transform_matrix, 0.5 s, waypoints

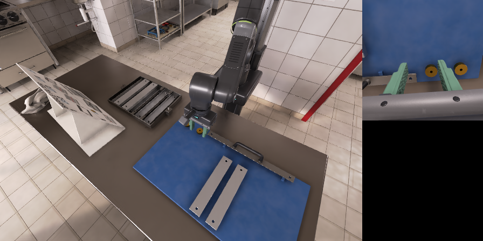R 574 51 970, 0 0 -100, -3 -100 0, 49. Base. Camera 923 223 1510, -51 -37 -78, -57 82 -2
matrix: 1.000 -0.031 -0.003 0.574 -0.031 -1.000 -0.003 0.051 -0.003 0.003 -1.000 0.970; gripper: 0.049
base: 0.000 0.000 0.000

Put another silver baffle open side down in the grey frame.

matrix: 1.000 -0.030 -0.002 0.613 -0.030 -1.000 0.003 0.164 -0.002 -0.003 -1.000 0.962
